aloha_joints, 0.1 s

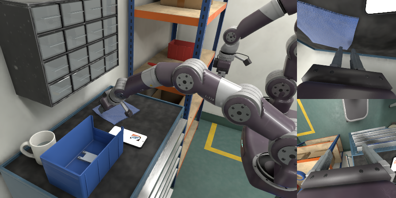R joints 3 -5 1 137 0 47 -2, 292 -200 178, 0 0 -100, 0 100 0, 94. L joints -6 65 -1 59 32 20 -38, 740 80 54, 60 -24 -76, 31 95 -6, 26. Torso joints 778. Camera 257 717 604, 33 -78 -53, -91 -42 6
[-0.101, 1.134, -0.013, 1.037, 0.560, 0.345, -0.661, 0.28, 0.045, -0.089, 0.010, 2.397, -0.006, 0.822, -0.041, 1.00, 0.778]

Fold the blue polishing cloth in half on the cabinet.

[-0.101, 1.149, -0.013, 1.027, 0.558, 0.340, -0.656, 0.28, 0.045, -0.089, 0.011, 2.398, -0.006, 0.822, -0.041, 1.00, 0.778]
